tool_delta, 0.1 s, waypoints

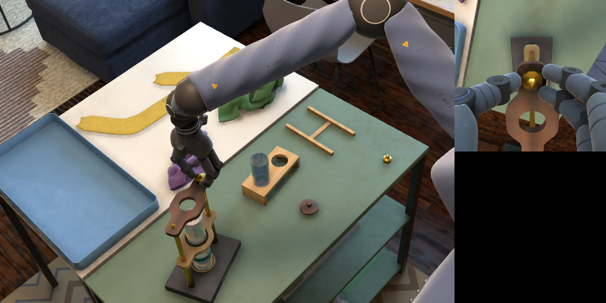R -220 1240 1061, -1 100 0, 88 1 -47, 23, tips 0 -23 177, 15 24 178, -15 22 178. Camera 1576, -8 73 67, 99 11 0

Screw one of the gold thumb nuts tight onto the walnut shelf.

R500499500500500500494t500502500i500496500m500495500
